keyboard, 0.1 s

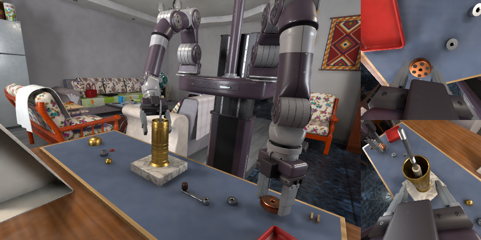R -71 196 621, 24 71 -66, -94 0 -34, 74. L 242 296 395, 0 100 0, -37 0 93, 55. Base. Camera 344, 1 25 97, 100 -5 0

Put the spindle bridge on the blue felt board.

R> d2 f3 s7 L> f4 x6
